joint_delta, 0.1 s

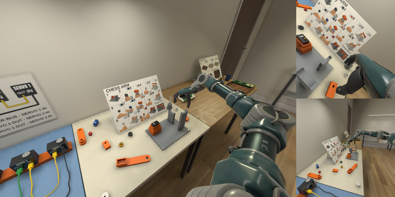R joints 111 97 -108 65 111 -63 -43, 407 -668 922, 0 1 -100, 100 10 0, 80, tips 15 -1 124, 23 94 126, 6 94 126, -10 40 66, -21 39 60. Torso joints 627. Base. Head -44 33. Camera 116 -69 1369, 60 -58 -54, -70 -72 0

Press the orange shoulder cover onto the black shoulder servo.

R488498431426602516354500t500500500i500500500m500500500r500499499l500500500 B500500500 E500500
